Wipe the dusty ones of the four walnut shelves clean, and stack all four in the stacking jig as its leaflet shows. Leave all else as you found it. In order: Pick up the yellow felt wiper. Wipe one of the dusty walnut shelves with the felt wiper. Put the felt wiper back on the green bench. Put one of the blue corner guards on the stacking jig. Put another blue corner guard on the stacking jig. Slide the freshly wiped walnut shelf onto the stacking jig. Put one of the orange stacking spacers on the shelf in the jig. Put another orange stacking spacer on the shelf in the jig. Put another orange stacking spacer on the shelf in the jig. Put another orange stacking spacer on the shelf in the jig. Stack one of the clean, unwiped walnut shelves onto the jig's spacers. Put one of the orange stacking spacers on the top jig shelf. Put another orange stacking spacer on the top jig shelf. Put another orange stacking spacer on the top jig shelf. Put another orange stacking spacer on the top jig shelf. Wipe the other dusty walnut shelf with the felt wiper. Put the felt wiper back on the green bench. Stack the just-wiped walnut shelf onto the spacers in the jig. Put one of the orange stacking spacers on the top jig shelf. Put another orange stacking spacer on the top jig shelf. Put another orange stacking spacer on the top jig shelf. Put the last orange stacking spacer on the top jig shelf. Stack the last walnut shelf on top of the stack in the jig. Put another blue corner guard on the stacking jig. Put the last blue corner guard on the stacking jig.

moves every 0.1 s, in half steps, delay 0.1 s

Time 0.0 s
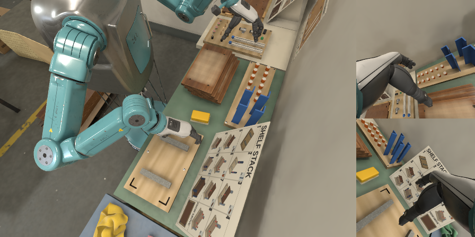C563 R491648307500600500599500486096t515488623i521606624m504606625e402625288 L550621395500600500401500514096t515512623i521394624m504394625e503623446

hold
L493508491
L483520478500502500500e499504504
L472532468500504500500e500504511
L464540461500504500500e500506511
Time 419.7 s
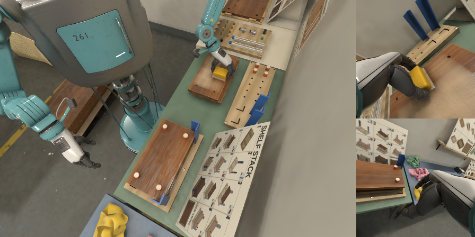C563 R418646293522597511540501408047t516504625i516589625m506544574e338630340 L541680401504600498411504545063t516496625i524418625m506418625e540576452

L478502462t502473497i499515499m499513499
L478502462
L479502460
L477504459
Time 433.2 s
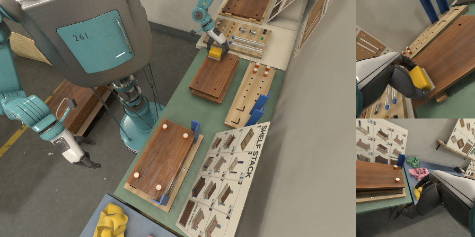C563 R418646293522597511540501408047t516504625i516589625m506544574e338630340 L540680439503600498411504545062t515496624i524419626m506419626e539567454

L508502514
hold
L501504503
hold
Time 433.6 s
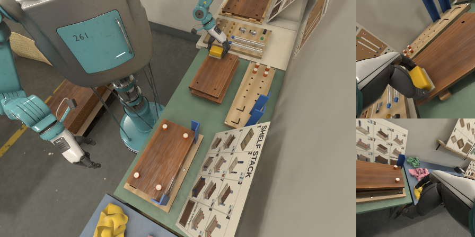C563 R418646293522597511540501408047t516504625i516589625m506544574e338630340 L541680441504600498411504544062t515496624i524419626m506419626e539566454

L500504500
L497504492
L492502482
L485504471
L480504462
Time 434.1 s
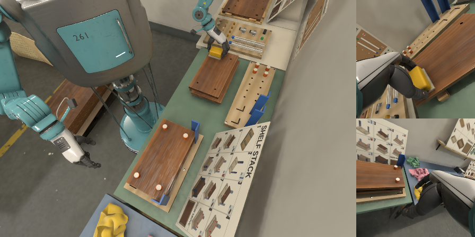C563 R418646293522597511540501408047t516504625i516589625m506544574e338630340 L539680438504600499410504544062t513496624i524419625m506419626e539567455

L478504457
L480502458
L480502458
L480504458
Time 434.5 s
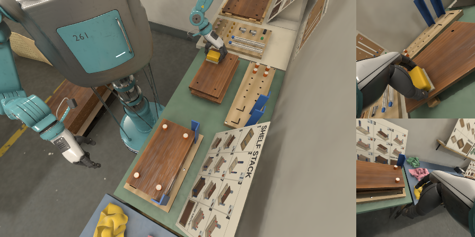C563 R418646293522597511540501408047t516504625i516589625m506544574e338630340 L535680430504600499410504544062t513496624i524419625m506419626e539569454

L478504457
L478502457
L480502458
L480504458
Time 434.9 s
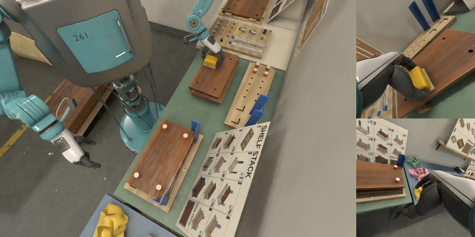C563 R418646293522597511540501408047t516504625i516589625m506544574e338630340 L531680422504600499410504544062t513496624i524419625m506419626e539573454

L480502458
L478502457
L480504456t504473498
L480502458
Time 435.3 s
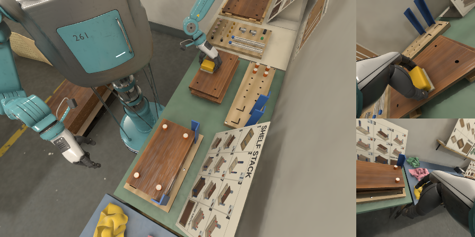C563 R418646293522597511540501408047t516504625i516589625m506544574e338630340 L527680414504600499410504544062t513496624i524419625m506419626e539578454

L480502458
L480502458
L479502460
L480502458
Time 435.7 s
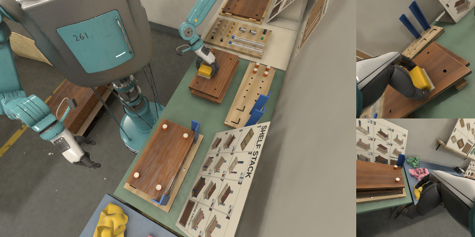C563 R418646293522597511540501408047t516504625i516589625m506544574e338630340 L522680406504600499410504544062t514496624i524419625m506419626e538584453

L480502458
L480502458
L480502458
L479502460
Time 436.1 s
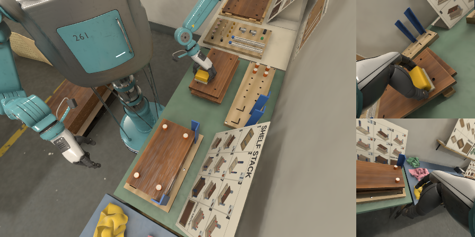C563 R418646293522597511540501408047t516504625i516589625m506544574e338630340 L518680397504600499410504544062t514496624i524419625m506419626e536591451

L480502458
L479502460
L483502461
L483502466
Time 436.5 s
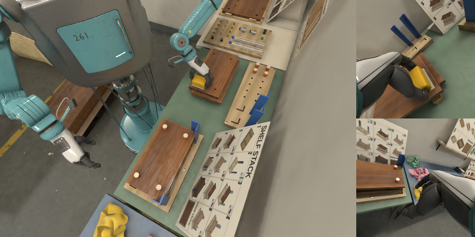C563 R418646293522597511540501408047t516504625i516589625m506544574e338630340 L514680389504600498411504544062t514496624i524419625m506419626e534598448

L487502473
L491502479
hold
L498504495
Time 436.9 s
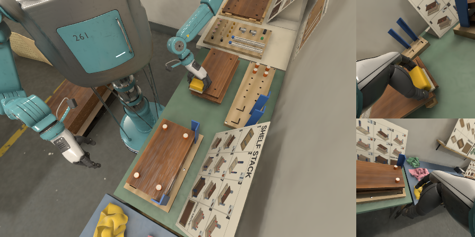C563 R418646293522597511540501408047t516504625i516589625m506544574e338630340 L512680386504600498411504544062t514496624i524419625m506419626e533602446

hold
hold
L499488497
L499476491
L504480467500496500500
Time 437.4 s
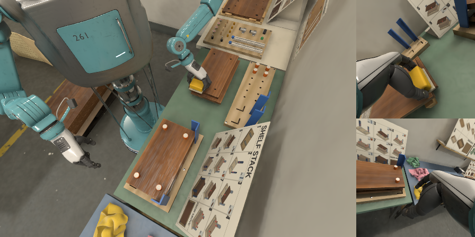C563 R418646293522597511540501408047t516504625i516589625m506544574e338630340 L512680385503600498411504545062t515496624i524419625m506419626e533602446

L506492445500490500500
L509500431500488500500
L510502429500488500500
L508502428500488500500
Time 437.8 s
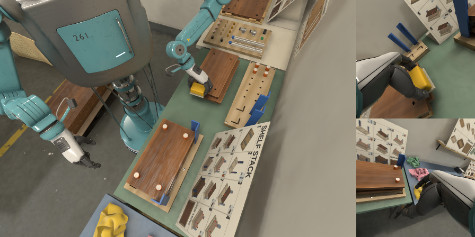C563 R418646293522597511540501408047t516504625i516589625m506544574e338630340 L513677373503600499408504538062t515496624i524419625m506419626e531609438

L504502427500488500500
L502508428500488500500e480534441
L501516434498490499500e479530443
L500530444498492499500
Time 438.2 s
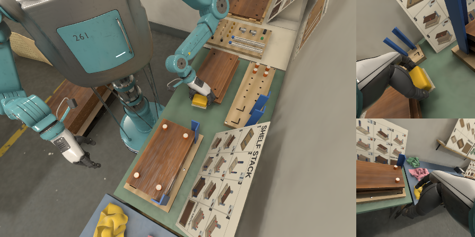C563 R418646293522597511540501408047t516504625i516589625m506544574e338630340 L514679358503600499405503530062t515496624i524419625m506419626e526617426

L500544455500494500500
L499548468500496500500
L498548482
L498542493498498499500
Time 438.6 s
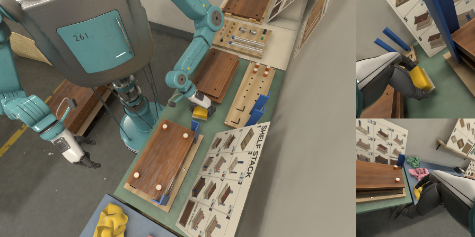C563 R418646293522597511540501408047t516504625i516589625m506544574e338630340 L514687350503600500404503526062t515496624i524419625m506419626e522622420

L500532500
L500516500
L500504500
hold
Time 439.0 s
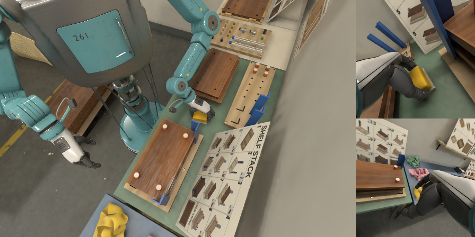C563 R418646293522597511540501408047t516504625i516589625m506544574e338630340 L514693349503600499403503525062t515496624i524419625m506419626e519624419

hold
L500502500
L501504498
L501504498
L500506500
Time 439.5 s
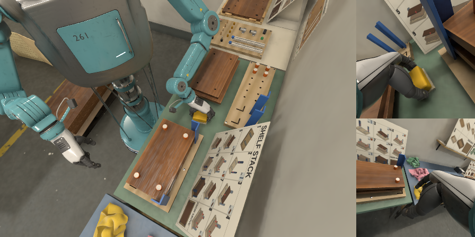C563 R418646293522597511540501408047t516504625i516589625m506544574e338630340 L514694349503600499403503525062t515496624i524419625m506419626e519624419

L500506500
L499506502
L500504500
L500506500
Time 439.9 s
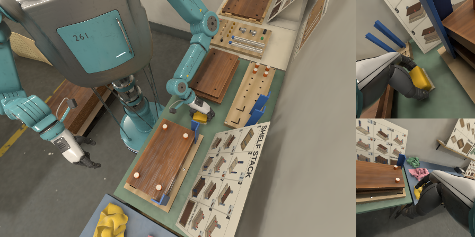C563 R418646293522597511540501408047t516504625i516589625m506544574e338630340 L514695349503600499403504525062t515496624i524419625m506419626e518625419

L499506502
L500500500
hold
L500500500
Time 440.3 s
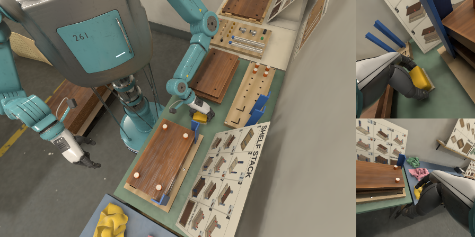C563 R418646293522597511540501408047t516504625i516589625m506544574e338630340 L514695349503600499403504525062t515496624i524419625m506419626e518625419

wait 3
Lt501485500i499507500m500507499
Lt500499500i500501500m500501500
Lt500501500i500499500m500499500
Lt500501500i500499500m500498500
Lt500501500i500498500m500498500
Lt500502500i500498500m500498500
Lt500506500i500489500m500489499
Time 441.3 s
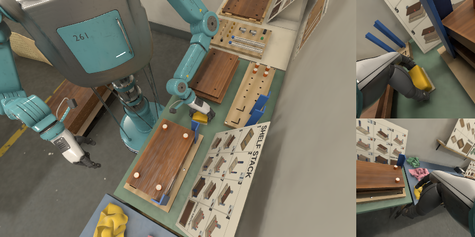C563 R418646293522597511540501408047t516504625i516589625m506544574e338630340 L514695349503600499403504525069t515500624i524416626m506415626e518625419

Lt501510500i500484499m500481498
Lt500512498i500481498m500480498
Lt500507498m500487499
Lm500495500
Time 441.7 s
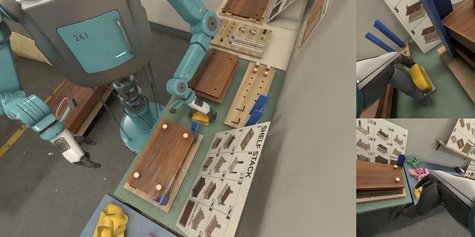C563 R418646293522597511540501408047t516504625i516589625m506544574e338630340 L514695349503600499403504525096t515512623i524395624m506394624e518625419

hold
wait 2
Lt500500501
hold
hold
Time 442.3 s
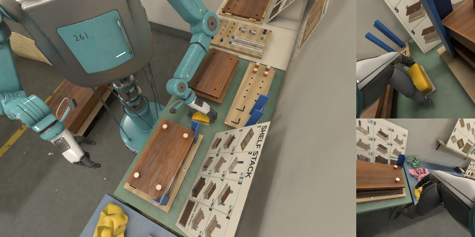C563 R418646293522597511540501408047t516504625i516589625m506544574e338630340 L514695349503600499403504525096t515513623i524394624m506393625e518625419

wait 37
L500494500
L501478498
L501460498500502500500
L503444499499504502500
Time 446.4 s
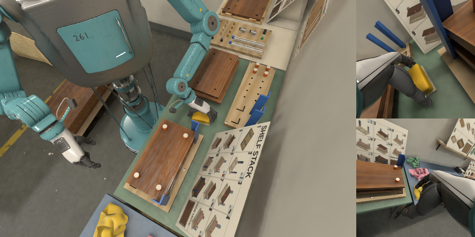C563 R418646293522597511540501408047t516504625i516589625m506544574e338630340 L514692349503600499403504525096t515512623i524394624m506393625e520623419

L503436497497508503500
L503438497494516504500
L503440497492522505500
L503440497491524507500e539454526
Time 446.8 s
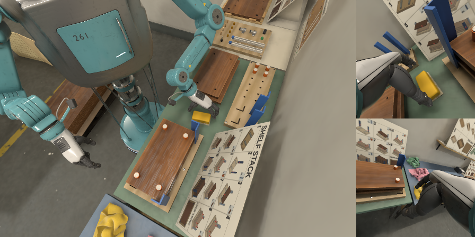C563 R418646293522597511540501408047t516504625i516589625m506544574e338630340 L515679348501600495406502534096t515512623i524394624m506393625e526618424

L503442497490522509500
L503448499493520508500
L504456501493518506500
L503466499494514504500
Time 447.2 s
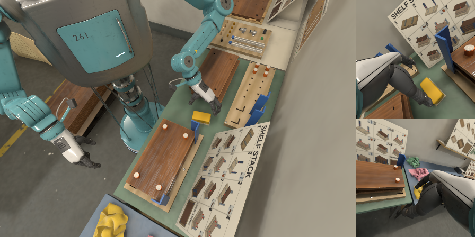C563 R418646293522597511540501408047t516504625i516589625m506544574e338630340 L515667348494599489412500548096t515512623i524394624m506393625e533608429

L502480501497510503500
L501490498
hold
L500500500
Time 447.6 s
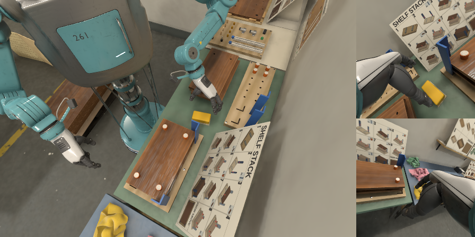C563 R418646293522597511540501408047t516504625i516589625m506544574e338630340 L515663347492599488416500554096t515512623i524394624m506393625e534606430

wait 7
Li499500500m500504501
Li496500500m499523498
Li494501500m498550481
Li493501500m500555457
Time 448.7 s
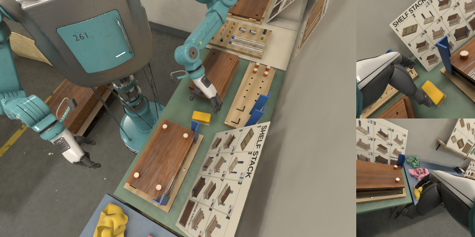C563 R418646293522597511540501408047t516504625i516589625m506544574e338630340 L515663348492599488415500553096t515512623i522393624m506401625e534606431

Lm501534457
Lm501512474
hold
Lm500501495
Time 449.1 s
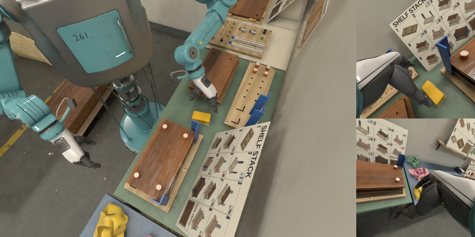C563 R418646293522597511540501408047t516504625i516589625m506544574e338630340 L515663348492599488415500553073t515512623i515394624m506456579e534606431

hold
B498503505
B495508515
B491515528
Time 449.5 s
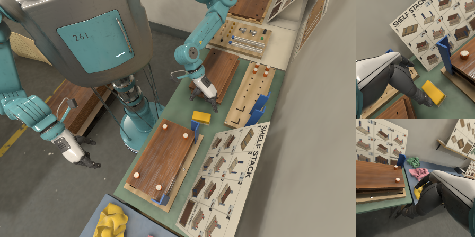C563 R419647293522597511540501408047t516504625i516589625m506544574e338630340 L515663348492599488415500553072t515512623i515394624m506456575e534606432

B487522540
B484528550
B480533559
B477536566
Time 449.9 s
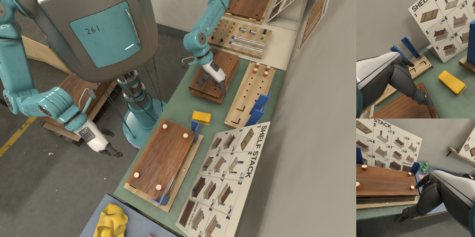C563 R442647306521597514553502415047t516504625i516589625m506544574e359630341 L530663374494599487409500541072t515512623i515394624m506456575e537606464

B476538570
B475540573
B474540574
B475539573
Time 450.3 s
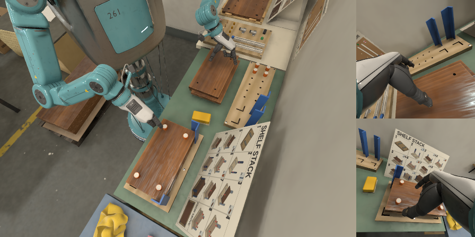C563 R474647332517597519570502429047t516504625i516589625m506544574e386630349 L545663419497599486402499520072t515512623i515394624m506456575e532606509

B476537569
B478534563
B482530556
B485525546
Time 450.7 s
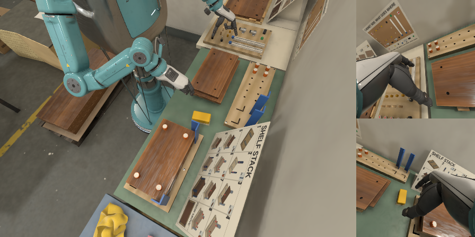C563 R498646364512597521583502445047t516504625i516589625m506544574e407630361 L550663463500599485400499499072t515512623i515394624m506456575e519606546

B489520535
B493513524
B497506511
hold
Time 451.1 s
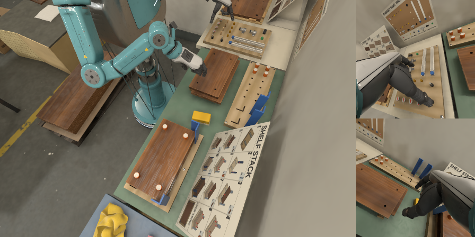C563 R507646380510597522588501453047t516504625i516589625m506544574e415630367 L549663484501599485401499489072t515512623i515394624m506456575e512606560

hold
hold
hold
R504510501 L502506490500506500500t500495501i500501500
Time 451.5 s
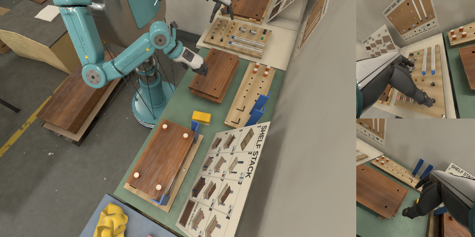C563 R507646379511597523588501453047t516504625i516589625m506544574e415630367 L549663483501599485401500489072t515512623i515394624m506456575e512606560

R506524500 L500510477498512499500t500488502i500506502
R508538501 L505514465496518500500t500485501i500511501
R508544501 L507518458496522500500t500494500i500513501
R508548501 L506520455496524500500t500499500i500504500m500500498
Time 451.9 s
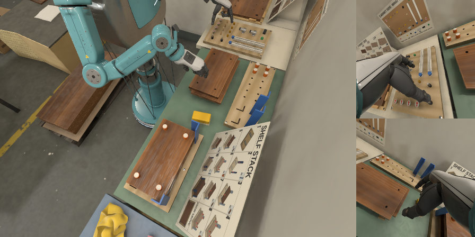C563 R509652380510597523588502453047t516504625i516589625m506544574e414631369 L550666478499599483400499499054t515499625i515404626m506456575e513608557

R509548499 L503522452496526500500t500498500i499500500m500500499
R509548499499500497500 L505522453496526500500t500499500i499500500
R509548499 L505520453496526500500t500496500i500504500m500500499
R510548497 L504520455496524500500t500498500i501501500m500500501
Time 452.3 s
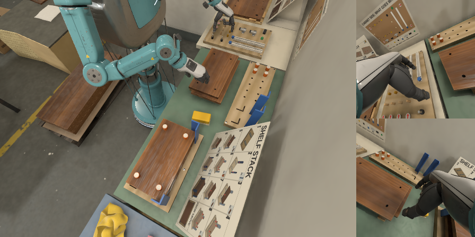C563 R511662380511597522588501453047t516504625i516589625m506544574e413633371 L551670468496598481402499518052t515498624i515407626m506456574e515611552

R512548496 L504520455495524502500
R510546497 L505520453495524502500t500497500i500502500m500500499
R507544498 L505520453494524500500t500499500i500502500m501500500
R504546500 L503526458496524500500t500497500i500502500
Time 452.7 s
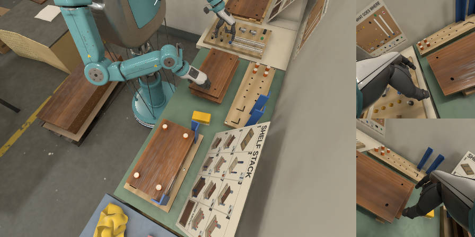C563 R513672379511597522588501453047t516504625i516589625m506544574e413634374 L551675457491597479407499535048t515495624i515409626m506456574e517613546

R502550501 L502530467496520500500t500501500m500500501
R499548502 L502538477498512499500
R500540500 L502542488e499512480
R503530499498500499500 L499538497
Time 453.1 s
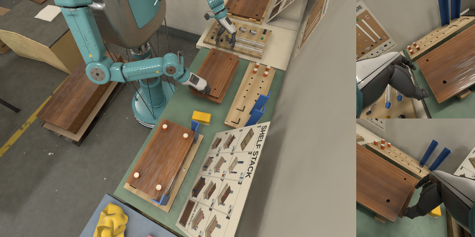C563 R513683379511597522588501453047t516504625i516589625m506544574e413635376 L552682451488597479411500547047t516496624i515410626m506456574e517616541

R503522499 L500528500
R503512499 L499516502
hold
hold
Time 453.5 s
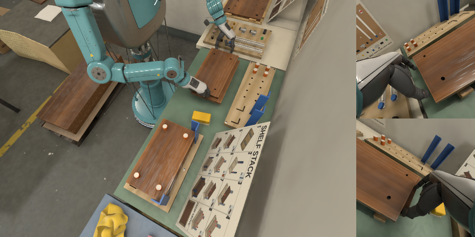C563 R514687379511597522588500453047t516504625i516589625m506544574e414636377 L552687451489597479411500546048t516496624i515410626m506456574e516617540

hold
hold
hold
R499500497 L501502498
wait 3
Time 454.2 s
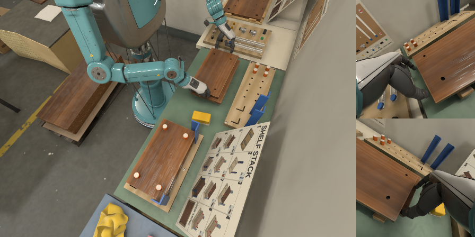C563 R514687378511597522588500453047t516504625i516589625m506544574e414635377 L552687451489597479411500546048t516496624i515410626m506456574e516617539

R499502502 L498500499
R500504504 L499500497
L499500497
hold
hold
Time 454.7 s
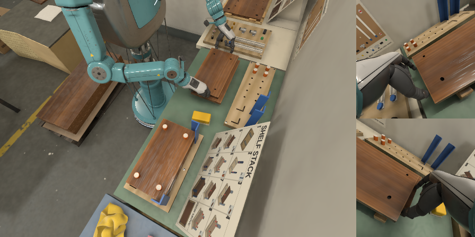C563 R514687379511597522588500453047t516504625i516589625m506544574e414636377 L552687450489597479411500546048t516496624i515410626m506456574e516617539

R501500503 L499498497
R503500508 L497498492
R507500511 L493500489
R506500513 L493500489
R506500513 L492500486
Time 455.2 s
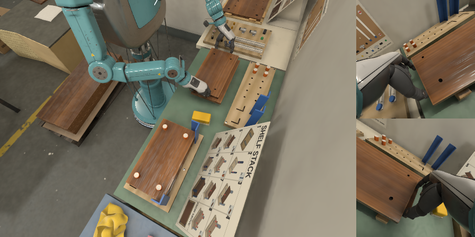C563 R514687380511597521588500453047t513504624i515589625m506544574e414636379 L551687449489597479411500546048t513496624i515410625m506456574e516618538

R506500513 L492500486
Ri501500501
Rt505500500i502500501 L492500488t504499500
R506500513 Lt505499500i503501500
Rt506500500i503500500 L492500488t506499500
